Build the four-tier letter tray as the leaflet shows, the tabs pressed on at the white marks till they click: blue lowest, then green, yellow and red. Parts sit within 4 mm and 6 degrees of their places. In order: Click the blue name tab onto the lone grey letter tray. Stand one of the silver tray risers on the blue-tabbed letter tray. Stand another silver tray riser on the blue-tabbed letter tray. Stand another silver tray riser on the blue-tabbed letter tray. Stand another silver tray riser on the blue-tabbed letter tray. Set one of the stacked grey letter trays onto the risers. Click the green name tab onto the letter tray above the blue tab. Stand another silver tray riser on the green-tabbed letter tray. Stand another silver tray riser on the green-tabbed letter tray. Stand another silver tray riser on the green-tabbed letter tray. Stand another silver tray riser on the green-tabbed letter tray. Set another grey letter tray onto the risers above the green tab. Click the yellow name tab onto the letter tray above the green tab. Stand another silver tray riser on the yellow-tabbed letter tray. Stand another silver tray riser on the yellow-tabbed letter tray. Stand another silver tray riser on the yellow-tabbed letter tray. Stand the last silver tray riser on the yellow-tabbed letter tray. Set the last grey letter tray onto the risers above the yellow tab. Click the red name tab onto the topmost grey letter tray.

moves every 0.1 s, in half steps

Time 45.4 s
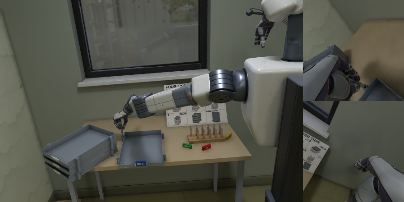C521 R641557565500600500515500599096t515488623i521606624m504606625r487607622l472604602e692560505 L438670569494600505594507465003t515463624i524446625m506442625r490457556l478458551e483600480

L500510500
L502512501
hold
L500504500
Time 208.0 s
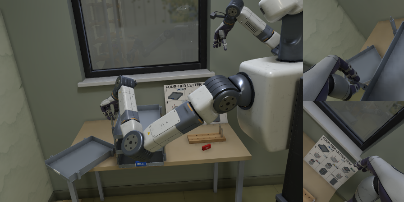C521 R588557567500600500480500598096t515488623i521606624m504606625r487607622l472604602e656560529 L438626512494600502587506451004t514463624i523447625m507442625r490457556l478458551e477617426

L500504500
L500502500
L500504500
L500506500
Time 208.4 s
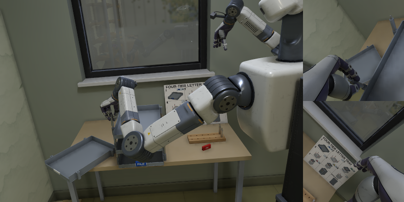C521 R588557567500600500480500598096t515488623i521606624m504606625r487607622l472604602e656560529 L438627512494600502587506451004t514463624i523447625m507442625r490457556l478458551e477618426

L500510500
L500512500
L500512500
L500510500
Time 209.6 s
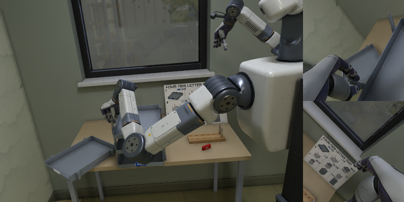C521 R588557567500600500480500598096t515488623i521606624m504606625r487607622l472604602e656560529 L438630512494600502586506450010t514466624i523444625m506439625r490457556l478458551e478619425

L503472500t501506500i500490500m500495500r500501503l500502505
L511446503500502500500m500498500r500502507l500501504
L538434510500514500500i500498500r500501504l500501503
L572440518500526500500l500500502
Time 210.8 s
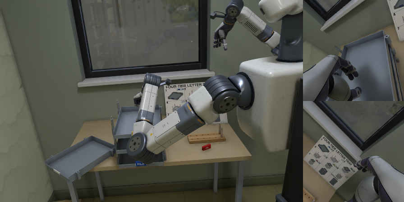C521 R588557567500600500480500598096t515488623i521606624m504606625r487607622l472604602e656560529 L483626524496600505546506412023t515472624i523434625m506434625r490459565l478460559e481623431

L607538528499540499500
L606536527501540499500
L606538527501538499500
L606538527501538499500
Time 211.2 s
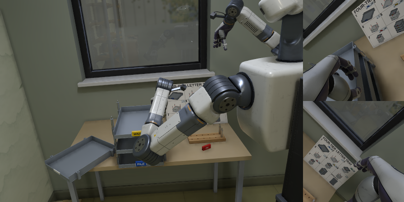C521 R588557567500600500480500598096t515488623i521606624m504606625r487607622l472604602e656560529 L505634529497600506521506402023t515472624i523434625m506434625r490459566l479461560e486628435

L607538528499540499500
L607538528499540499500
L607536528500538500500
L606538527501538499500
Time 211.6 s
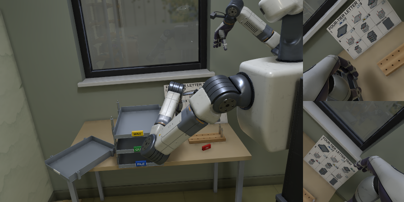C521 R588557567500600500480500598096t515488623i521606624m504606625r487607622l472604602e656560529 L527641535499600505493505400023t515472624i523434625m506434625r490459566l479461560e493632443

L606538527500538497500
L606538527499540499500
L607536528500540500500
L607538528500538500500
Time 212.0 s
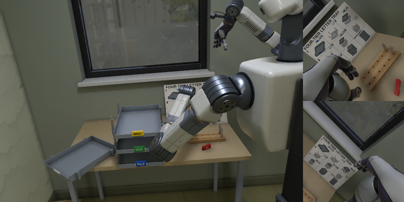C521 R588557567500600500480500598096t515488623i521606624m504606625r487607622l472604602e656560529 L549649541501600505466504406023t515472624i523434625m506434625r490459566l479461560e501635452

L607536528501538499500
L606536527501538499500
L607538526501538499500
L606538527499538499500
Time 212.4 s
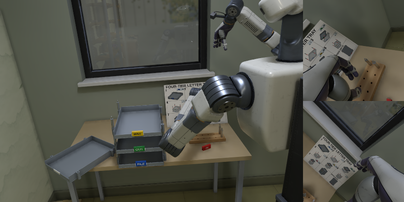C521 R588557567500600500480500598096t515488623i521606624m504606625r487607622l472604602e656560529 L571657547502600504442505418023t515472624i523434625m506434625r490459566l479461560e511637462

L602542528500538500500
L595548524500534500500
L566552516501524499500
L535546510501512499500
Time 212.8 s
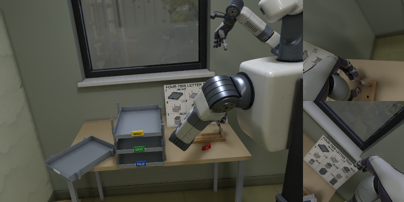C521 R589557568500600500480500598096t515488623i521606624m504606625r487607622l472604602e656560529 L589666552503600503425504434023t515472624i523434625m506434625r490459566l479461560e522636470

L511530503
L503512500
L499502499500500500500
hold
hold
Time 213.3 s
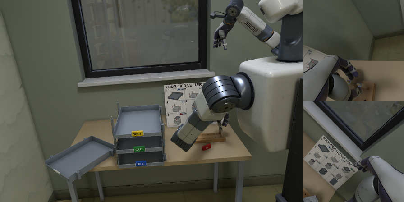C521 R588557567500600500480500598096t515488623i521606624m504606625r487607622l472604602e656560529 L590670552503600503424505435023t515472624i523434625m506434625r490459566l479461560e524637470

L497520503
L496540501t500496500i500503500m500505500
L497550500
L500542500t500496500i500504500m500505500
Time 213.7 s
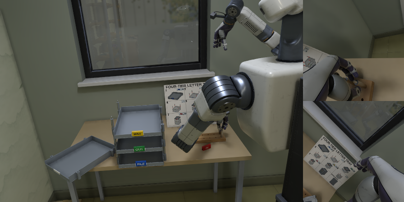C521 R588557567500600500480500598096t515488623i521606624m504606625r487607622l472604602e656560529 L590676552503600503424504435018t515470624i524436625m506438625r490459566l479461560e525638469

L500526500t500496500i500504500m500505500
L500510500501500499500m500505500
Lt500496500i500504500m500505500
Lt500496500i500504500m500505500
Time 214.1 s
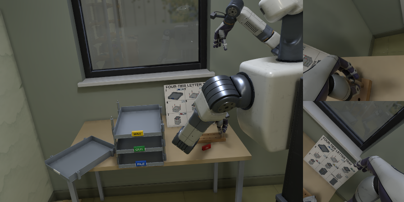C521 R588557567500600500480500598096t515488623i521606624m504606625r487607622l472604602e656560529 L590679552504600503424505435009t515466624i524441625m506443626r490459566l479461560e525639468

Lt500501500i500504500m500500499
Li500504500m500500499
hold
Lt500493498i500500499m500504499l500500499
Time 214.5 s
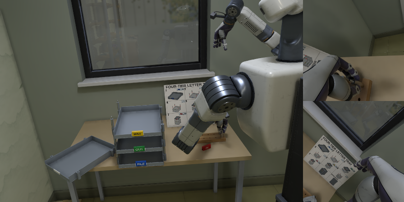C521 R588557567500600500480500598096t515488623i521606624m504606625r487607622l472604602e656560529 L590679552504600504424505435008t515467624i524444625m506444625r490459566l479461560e525639468

Lt501487497i499501499m500506498r500500497l500500497
L499486501t501491498i499500499m500504499
L499460501t500492498i499503499m499505498r500500497l501500497
L482436504500498500500t500492498i499504499m499506498r500500497l501499497
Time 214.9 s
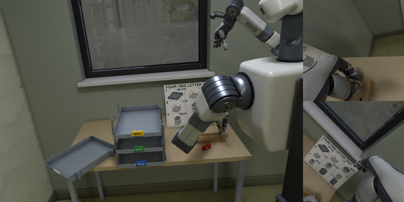C521 R588557567500600500480500598096t515488623i521606624m504606625r487607622l472604602e656560529 L590676552504600504424505435006t516464624i523443625m507444626r491459563l479461557e524638468

L456426510500496500500
L429426514500492500500r499500497l500500498
L414432518500490500500r499500497l500500498
L407442517500490500500
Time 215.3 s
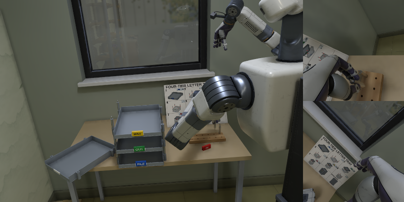C521 R588557567500600500480500598096t515488623i521606624m504606625r487607622l472604602e656560529 L578662555504600504427505431005t516464624i523444625m506445626r490460559l479461554e516634470

L404444520500490500500
L404446520500490500500m500505497r500499498l500499498
L404446520500490500500
L404446520500490500500
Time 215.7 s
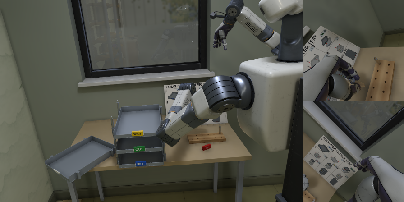C521 R588557567500600500480500598096t515488623i521606624m504606625r487607622l472604602e656560529 L558650559503600505432506427005t516465624i523444625m506445625r490459557l478460552e506628469

L405446518500490500500
L404444520500488500500r500498499l500499500
L402444518500488500500
L402444518501490501500
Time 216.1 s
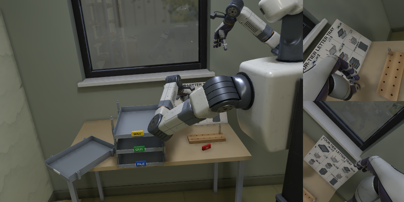C521 R588557567500600500480500598096t515488623i521606624m504606625r487607622l472604602e656560529 L538639562503600505438506421005t516465624i523444625m506445625r490457556l478459551e498622469

L404446520501490501500
L404446520501488501500
L404444520500488500500
L404446520500490500500
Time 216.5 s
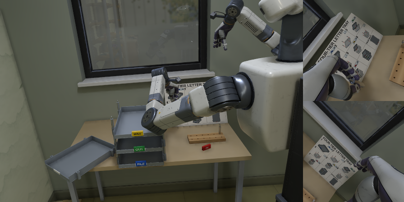C521 R588557567500600500480500598096t515488623i521606624m504606625r487607622l472604602e656560529 L519628566502600506444506417005t516465624i523444625m506445625r490457556l478459551e493614471

L401450520501490501500t499492498i500503499
L417472515501490501500
L443502511
L472520506t499491497
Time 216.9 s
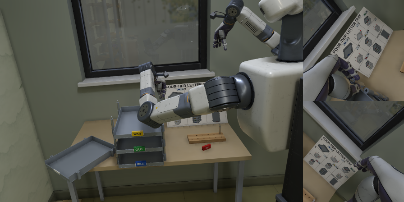C521 R588557567500600500480500598096t515488623i521606624m504606625r487607622l472604602e656560529 L503622569502600507449507414005t516465625i524444625m506445625r490457556l478459551e490608472

L489514503
L497504500501498501500
hold
hold
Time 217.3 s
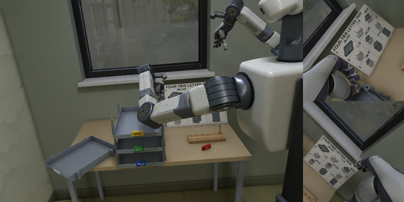C521 R588557567500600500480500598096t515488623i521606624m504606625r487607622l472604602e656560529 L501624569501600507450507414005t515464624i524444625m506445625r490457556l478459551e489608471

L501500499499500499500
L501500499494500500500
L503500497490500501500
hold
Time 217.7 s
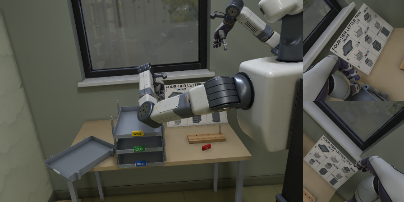C521 R588557567500600500480500598096t515488623i521606624m504606625r487607622l472604602e656560529 L501624569501600504450504413005t515464624i524444625m506445625r490457556l478459551e490607472

L501500499
L500506500499500499500
L500510500
L500510500
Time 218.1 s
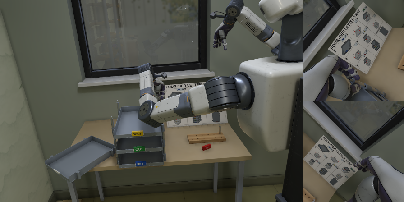C521 R588557567500600500480500598096t515488623i521606624m504606625r487607622l472604602e656560529 L501625569502600502450502413005t515464624i524444625m506445625r490457556l478459551e490607473

L500506500
L500504500
hold
L500504500
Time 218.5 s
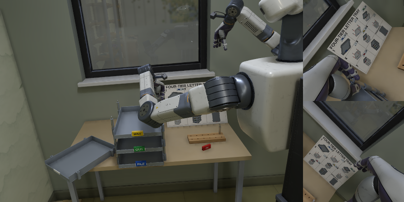C521 R588557567500600500480500598096t515488623i521606624m504606625r487607622l472604602e656560529 L501626569502600502450502413005t515464624i524444625m506445625r490457556l478459551e490608473

L500508500
L500512500
L500512500
L500512500
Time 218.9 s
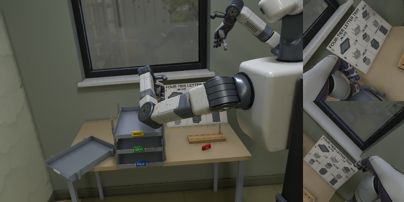C521 R588557567500600500480500598096t515488623i521606624m504606625r487607622l472604602e656560529 L501628569501600502450502413005t515464624i524444625m506445625r490457556l478459551e490608472

L500508500
Lt499493498m499506497
hold
hold
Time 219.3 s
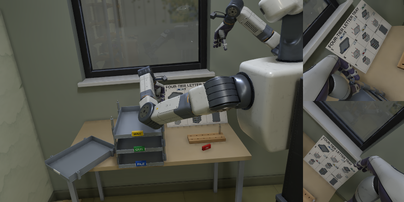C521 R588557567500600500480500598096t515488623i521606624m504606625r487607622l472604602e656560529 L501629569502600502450502413005t515464624i524444625m506445625r490457556l478459551e490609472

Lt499495498i500502499m500504498
Lt500499500i500501500m500501500
Lt500501500i500498500m500498500
Lt500503500i500496500m500496500
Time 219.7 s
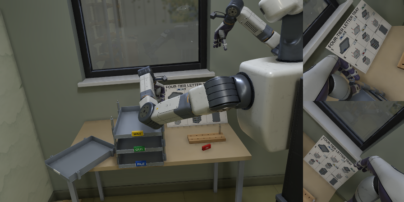C521 R588557567500600500480500598096t515488623i521606624m504606625r487607622l472604602e656560529 L501629569502600502450503413007t515466625i524444625m506444625r490457556l478459551e490609472

L500502500t500506500i500493500m500492500r500500501l500500501
L503496500t500508500i500492500m501490500r500502504
L507474499t500505500m501493500r500501503l501502505
L518452499t500502500m500497500r500502506l500501503
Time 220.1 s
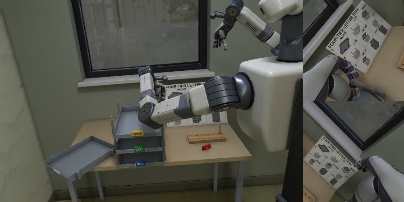C521 R588557567500600500480500598096t515488623i521606624m504606625r487607622l472604602e656560529 L502628569502600502450503413023t515473625i524435625m506434625r490458559l478459553e490608472

L555464496r500500504l501503504
L591492494r500500504l501502503
L610526492500500500500t500499500r500500502l501501503
L609542493r500500502
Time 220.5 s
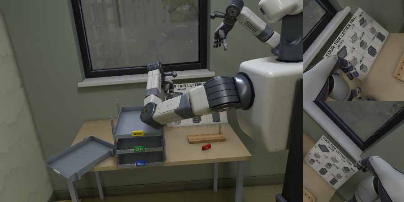C521 R588557567500600500480500598096t515488623i521606624m504606625r487607622l472604602e656560529 L517625568501600502450503413024t515473625i524434625m506434625r490459564l479462558e493611474

L607556492r500500502
L606558490l500499501
L605556492501500499500r500501501
L607556492
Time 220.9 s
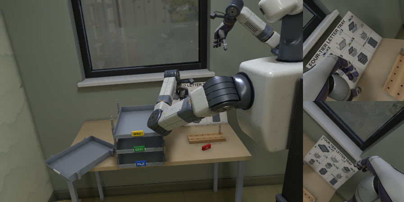C521 R588557567500600500480500598096t515488623i521606624m504606625r487607622l472604602e656560529 L538636566501600503450503413023t515472625i524434625m506434625r490459566l479461559e500619473

L606556493
L606556490
L605556492503498500500
L606556490
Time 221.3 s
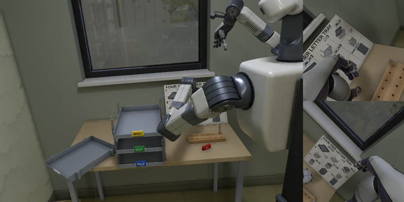C521 R588557567500600500480500598096t515488623i521606624m504606625r487607622l472604602e656560529 L557646565502600503450503413023t515472625i524434625m506434625r490460566l479461559e510627474

L606556490
L605556492
L600562493
L591564494501500499500
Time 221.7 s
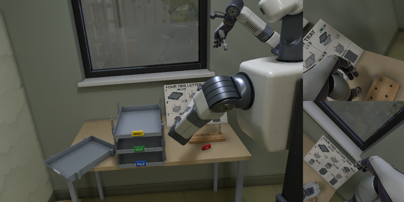C521 R588557567500600500480500598096t515488623i521606624m504606625r487607622l472604602e656560529 L581659563502600504451504413023t515472625i524434625m506434625r490460566l479461559e523633475

L562562494
L535554496
L513530499
L503512500
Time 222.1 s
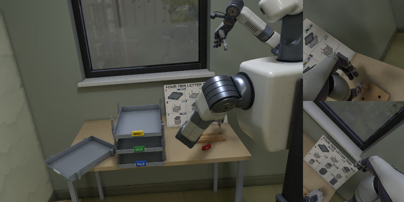C521 R588557567500600500480500598096t515488623i521606624m504606625r487607622l472604602e656560529 L590669562502600504451505413023t515472625i524434625m506434625r490460566l479461559e530636474

hold
hold
hold
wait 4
L499520499
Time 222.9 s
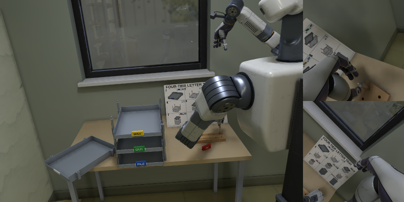C521 R588557567500600500480500598096t515488623i521606624m504606625r487607622l472604602e656560529 L590670562502600504451505413023t515472625i524434625m506434625r490460566l479461559e529636474

L499540499t500494500i500504500m500505500
L500550497
L501542499t500494500i500504500m500505500
L501528499t500495500i500504500m500505500
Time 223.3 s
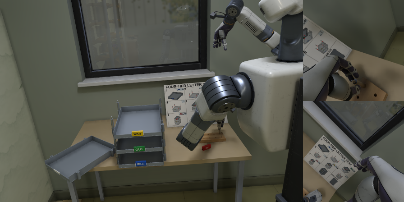C521 R588557567500600500480500598096t515488623i521606624m504606625r487607622l472604602e656560529 L590678562502600504451505413013t515466625i524438625m506438625r490460566l479461559e530638472

Lt500495500i500504500m500505500
Lt500495500i500504500m500505500
L500500500t500500499i500505500m501500500
Lt500497499i499500500m500501499
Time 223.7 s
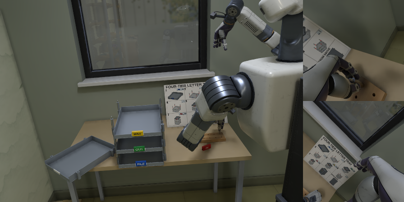C521 R588557567500600500480500598096t515488623i521606624m504606625r487607622l472604602e656560529 L590679562502600504451505413007t515464625i524442626m506442626r490460566l479461559e531638471

Lt500492497i499501499m500503498r500500499
Lt501487496i499503498m500506497r500500497l500500497
Lt501489497m500505498l501500497
Lt500491497r500500497
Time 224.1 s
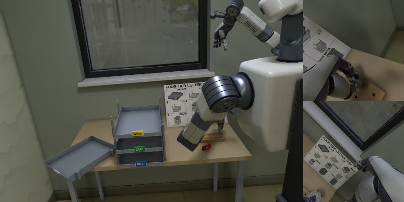C521 R588557567500600500480500598096t515488623i521606624m504606625r487607622l472604602e656560529 L590679562502600504451505413005t516462624i524442625m506442625r490460564l479461558e531638471

L500486500r500500497l501499498
L499462499l500500498
L483438491500498500500m500506498r500500497l500500498
L459426479500494500500r500500497l500500498
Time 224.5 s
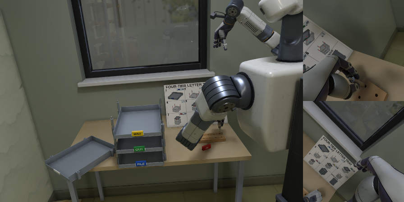C521 R588557568500600500480500598096t515488623i521606624m504606625r487607622l472604602e656560529 L589673562502600505451505413005t515462624i524442625m506442625r490460560l479460555e529638472

L435430463500490500500
L421438455500488500500t501489496i499505498m499506497r500499498l500499498
L414446450500486500500t501488496i499506498m499507497
L412450452499484501500t501487496r499499498
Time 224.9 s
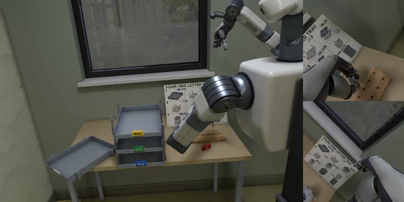C521 R588557567500600500480500598096t515488623i521606624m504606625r487607622l472604602e656560529 L575659553502600506459506409004t516461624i524442625m506443625r491459558l479459552e517638465

L411452450499484501500t501488496r499499499l500499499
L411452450499486501500i498506498
L412452449499486501500r500498499
L411450450499486501500
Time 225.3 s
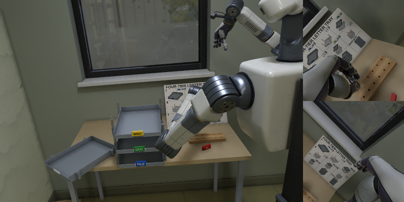C521 R588557568500600500480500598096t515488623i521606624m504606625r487607622l472604602e656560529 L559651545501600506467506406003t516461624i524442625m506443625r490459557l478458551e504636456

L411450450499486499500
L411450450499486499500
L412450449499484501500
L414452450499484501500
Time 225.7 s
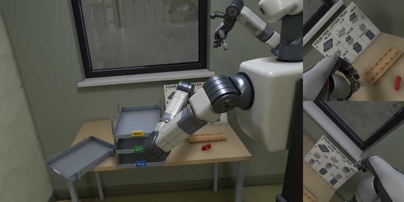C521 R588557567500600500480500598096t515488623i521606624m504606625r487607622l472604602e656560529 L539639533500600506478506403003t516461624i524442625m506443625r490457556l478458551e492631446

L412452452499486501500
L412452452499486501500
L412450452500486500500
L412450452500486500500
